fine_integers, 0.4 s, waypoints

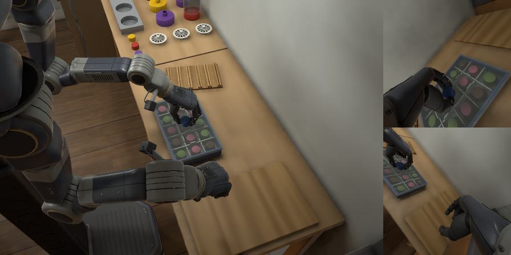R 378 -260 163, 0 0 -100, 92 39 0, 18, tips 15 24 124, 15 70 125, 6 43 74, -10 40 66, -21 39 60. L 415 44 57, 3 -2 -100, -96 29 -3, 21, tips 15 -26 124, 24 -63 126, 6 -62 125, -10 -43 56, -22 -42 51. Base. Camera 249 -578 852, 18 59 -79, 96 -29 0
37774,-25997,16269,-17312,-26184,-15,1790,1495,2358,12447,1548,6985,12509,638,4312,7369,-959,4008,6573,-2108,3882,5952,41451,4398,5727,-18671,25120,-434,2118,1463,-2643,12423,2413,-6325,12569,607,-6195,12502,-996,-4338,5574,-2175,-4170,5116,0,0,0

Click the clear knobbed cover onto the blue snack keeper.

37824,-25942,16229,-17309,-26180,-20,1858,1482,2375,12446,1536,6967,12503,635,4322,7391,-962,4015,6574,-2085,3874,5955,41451,4398,6127,-18676,25103,-505,4181,1448,-1261,12420,2404,-7771,12574,609,-7711,12501,-996,-4138,5974,-2087,-4045,5257,22,-2,0
